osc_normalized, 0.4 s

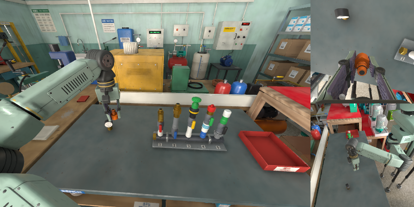R 659 200 186, 0 -1 -100, 24 -97 0, 27. Base. Camera 245 1 517, 84 1 -54, 2 -100 0

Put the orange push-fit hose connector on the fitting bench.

[-0.004, 0.404, -0.329, 0.007, 0.004, 0.137, 0.70, 0.000, 0.000, 0.000]
